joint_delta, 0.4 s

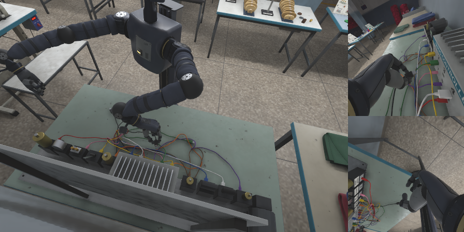R joints 86 29 -81 28 -65 99 -102, 656 -242 154, -24 91 -34, 9 -33 -94, 10, tips 18 29 107, 18 65 108, 6 43 74, -10 41 66, -22 40 59. L joints 115 46 -132 104 -90 114 11, 447 408 133, 9 36 -93, 72 -66 -19, 4, tips 16 -33 125, 16 -60 126, 7 -45 63, -10 -43 56, -22 -41 51. Torso joints 653. Base. Camera 684 677 862, -46 -34 -82, -65 76 5

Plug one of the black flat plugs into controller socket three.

R500499500498500500499500t500500499i500501500m500500500r500500500l500500500 L499501474504390457391496t500488496i502513496m500500500r500500500l501500501 B500500500
